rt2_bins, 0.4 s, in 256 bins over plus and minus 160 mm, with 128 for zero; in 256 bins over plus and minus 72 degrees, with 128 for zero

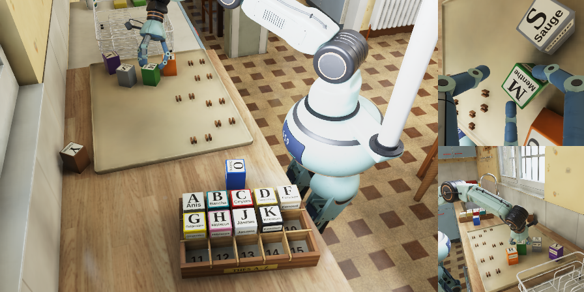R 494 -410 91, 31 56 -77, -37 -67 -64, 66, tips 0 -41 147, 36 20 146, -36 20 146. Base. Camera 577 780 764, -21 -70 -68, -96 28 0

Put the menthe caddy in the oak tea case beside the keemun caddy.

0 128 128 124 128 128 128 136 128 124 128 134 132 129 122 132 129 128 128 128
